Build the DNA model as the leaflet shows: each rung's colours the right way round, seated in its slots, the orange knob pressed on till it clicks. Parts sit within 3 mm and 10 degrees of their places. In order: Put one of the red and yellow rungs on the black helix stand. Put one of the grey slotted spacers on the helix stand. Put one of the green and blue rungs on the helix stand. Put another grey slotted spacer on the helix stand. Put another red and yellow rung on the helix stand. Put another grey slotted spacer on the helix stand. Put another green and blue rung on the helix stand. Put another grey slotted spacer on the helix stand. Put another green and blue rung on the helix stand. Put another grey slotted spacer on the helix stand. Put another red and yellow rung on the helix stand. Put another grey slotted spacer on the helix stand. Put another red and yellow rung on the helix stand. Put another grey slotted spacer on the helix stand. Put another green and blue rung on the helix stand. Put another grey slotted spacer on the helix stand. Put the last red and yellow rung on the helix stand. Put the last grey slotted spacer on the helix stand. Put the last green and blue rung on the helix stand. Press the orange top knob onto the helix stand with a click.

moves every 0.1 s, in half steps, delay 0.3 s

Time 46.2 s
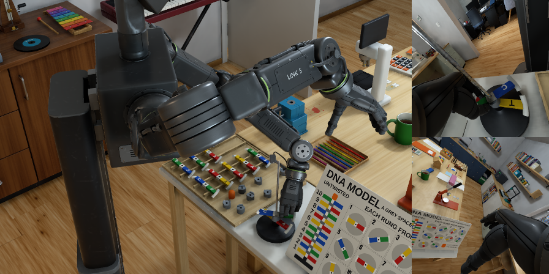C536 R565664485500600500598500518081t513490603i518589604m503589605r489590602l476588586e489617426 L544799565487599503522500598004t513473604i514451605m506462553r491464547l482465543e501714608

Lt500499500i500501500
Lt500501500i500499500
Lt500502500i500499500
Lt500502500i500498500
L497496500t500502500i499497500
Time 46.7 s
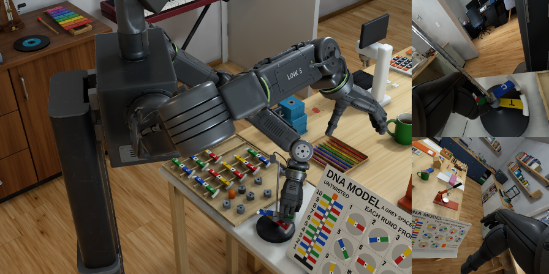C536 R566664485500600500598500518081t513490603i518589604m503589605r489590602l476588586e489617426 L544799565487599503522500598004t513474604i514451605m506462553r491464547l482465543e501714608

L497494500t500507500i499491500m500501502r500501502l500500501
L499488501t500512500i499486500m500500504r500502505l500502504
L501468501t500511500i500487500m500502505r500500504l500501503e508482524
L509448508m500500505r500500502l501502504
L527446539m500500505r500500502l500500502
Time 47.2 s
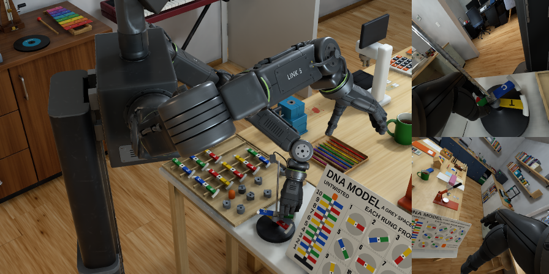C536 R566664485500600500598500518081t513490603i518589604m503589605r489590602l476588586e489617426 L544799565487599503522500598011t513478605i513446606m506463553r491465547l482465543e501714608

L539456573
L518472603500502503500r500500502l500500501
L482484615499504504500m500500501r500500502l501500501
L431498614502508507500e456488585
L397514603502510510500r500500502l500500501e442492591
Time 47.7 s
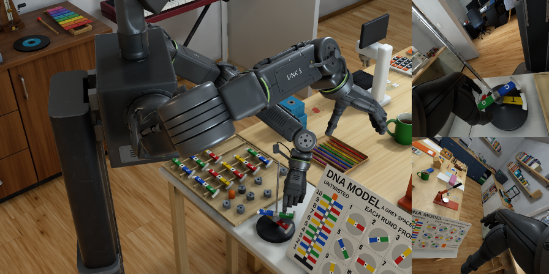C536 R565664485500600500598500518081t513490603i518589604m503589605r489590602l476588586e489617426 L547792568487599503522500598028t513488605i513433606m506464561r491466552l481467548e503709614

L379538590505512513500l500500501
L382562575503512514500
L404570558503512511500
L430566541502510510500l501501500
L458544524
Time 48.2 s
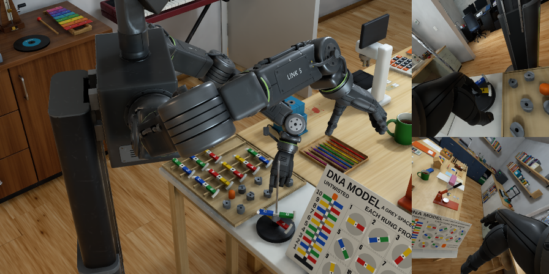C536 R565664485500600500598500518081t513490603i518589604m503589605r489590602l476588586e489617426 L537791591483598505527500596028t513489605i513433606m506464562r491466555l482467549e495707629

hold
hold
hold
hold
hold
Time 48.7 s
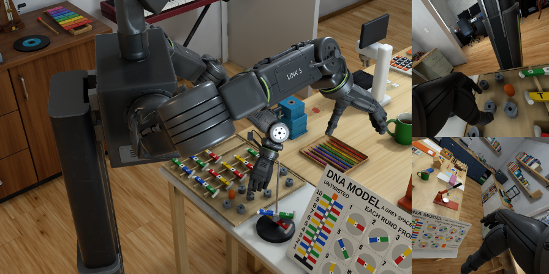C536 R566664485500600500598500518081t513490603i518589604m503589605r489590602l476588586e489617426 L523803600477597507532501595028t513489605i513433606m506464562r491466555l482467550e489712629

L499516501t500495500i500505500
L497532503
L497540503t500495500i500505500
L499536501t500496500i500506500
L499524501t500496500i500506500
L497514500t500496500i500506500
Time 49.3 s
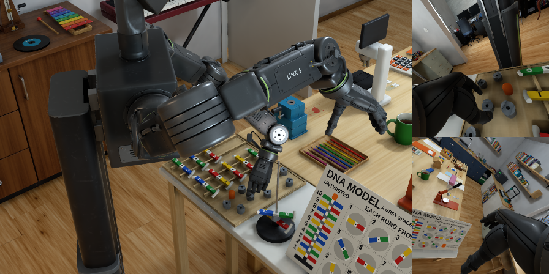C536 R565664485500600500598500518081t513490603i518589604m503589605r489590602l476588586e489617426 L523805600477597507532501595023t513486605i513437606m506464562r491466555l482467550e490714627

Lt500495500i500506500
Lt500495500i500506500
Lt500499499i500503499
L499494501t500494499i501507498m500500499r500500499
L500470500501496501500t501489497i502511496m500500497r500500497l500500498
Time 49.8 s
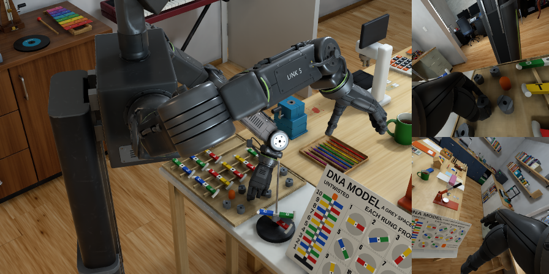C536 R565664485500600500598500518081t513490603i518589604m503589605r489590602l476588586e489617426 L523810600477597507532501595014t513480605i513444606m506464562r491466555l482467550e491717622

L501438499500488500500t501486497i502512496
L508398486500468500500t501487497m500500497l501500498e470440596
L515368470500448500500t501486497m500500497r500500498l501499498
L521346454500432500500r500500498
L524338446499426501500m500500497r500500498l500500498
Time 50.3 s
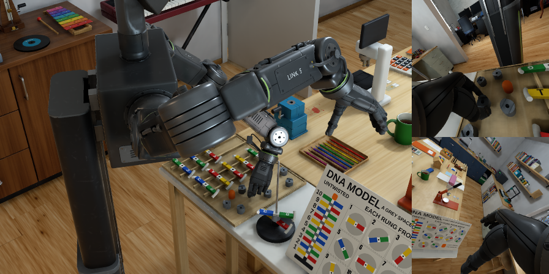C536 R566664485500600500598500518081t513490603i518589604m503589605r489590602l476588586e489617426 L523805600477597507529500596012t513479605i513447605m506463559r491466553l482467548e490715626

L525334441497422500500
L530332440496422502500i502513496m500500498r500500498l500500498e465422563
L528332438496422502500m500500498r500500498e475418553
L531334436496422502500e487422540
L536348424497422500500e501442523
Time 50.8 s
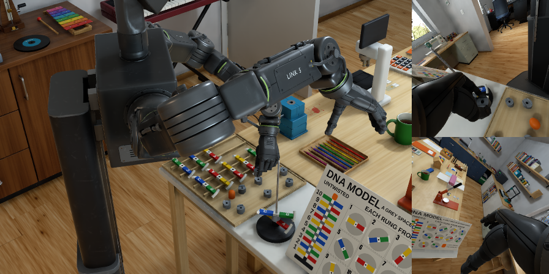C536 R565664485500600500598500518081t513490603i518589604m503589605r489590602l476588586e489617426 L528775591477597498483498599011t513479605i513446605m506463555r492466550l482467545e481700645

L543370414496424499500m500499499r500499499l500499499e523462502
L543418411496438499500
L540462420496452499500
L527492446
L515500470r500499499l500499499
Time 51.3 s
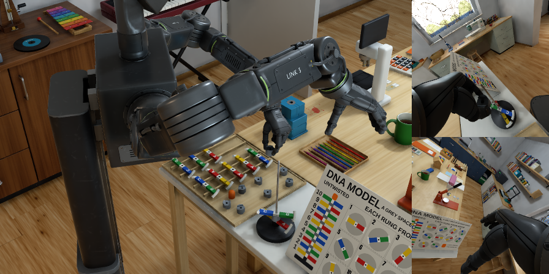C536 R565664485500600500598500518081t513490603i518589604m503589605r489590602l476588586e489617426 L536745576482597486436499576012t513479605i514446605m506463553r492466548l482466543e479686653

L503500489499494499500
hold
hold
hold
hold
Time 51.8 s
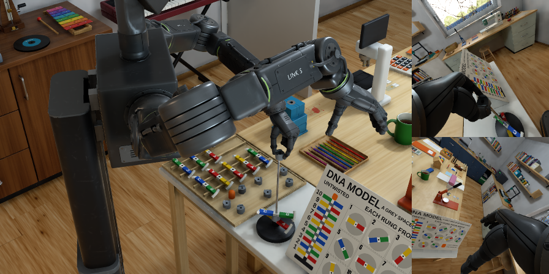C536 R566664485500600500598500518081t513490603i518589604m503589605r489590602l476588586e489617426 L541743567484597482424500565012t513479605i514446605m506462553r492465547l482465542e485687649

L497502500500496500500
L496504499501494501500
L496506499
L496506499
L496508499
L497508500
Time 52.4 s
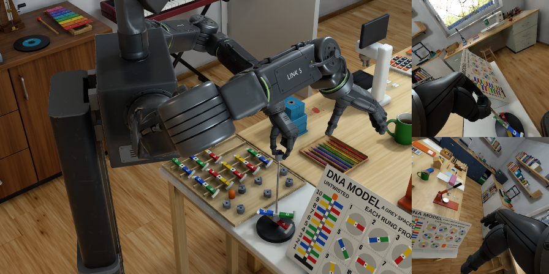C536 R566664485500600500598500518081t513490603i518589604m503589605r489590602l476588586e489617426 L541743567485597482423500564012t513479605i514446605m506462553r492464547l482465542e485688649

L497516500
L497522500
L497532500
L497544500
L497568500
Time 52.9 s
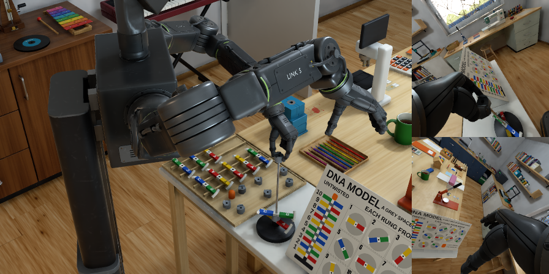C536 R565664485500600500598500518081t513490603i518589604m503589605r489590602l476588586e489617426 L540745567484597482422499563012t513479605i514446605m506462553r492464547l482465542e485689649

L497596500
L496616499e505548472
L496628499t502487497i501512497e506552467
L494634500e506554462
L494636500
